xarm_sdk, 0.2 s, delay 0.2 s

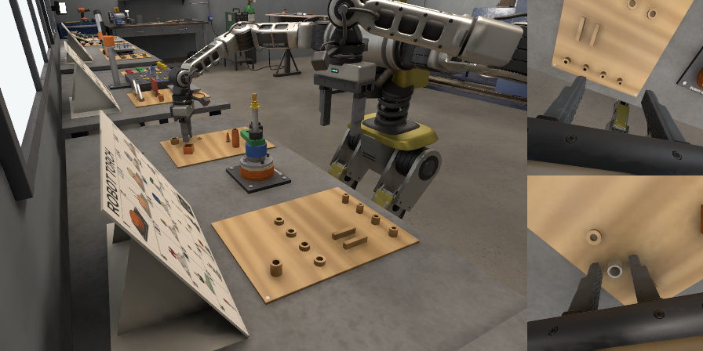R 512 -385 801, 0 0 -100, 50 87 0, 34. L 371 287 1010, 0 0 -100, 17 -99 0, 70. Base. Camera 814 836 1236, -40 -81 -44, -89 45 -2
right.set_servo_cartesian([511.9, -385.1, 800.8, -179.9, 0.1, 149.9])
right.set_gripper_position(266)
left.set_servo_cartesian([371.0, 287.4, 1009.9, 179.8, 0.0, 9.8])
left.set_gripper_position(537)
base.move(0.0, 0.0, 0.0)

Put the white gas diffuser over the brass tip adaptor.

right.set_servo_cartesian([511.9, -385.3, 801.2, -179.9, 0.2, 149.9])
right.set_gripper_position(3)
left.set_servo_cartesian([371.1, 287.1, 1009.9, 179.8, -0.1, 9.8])
base.move(-0.1, 0.0, 0.0)
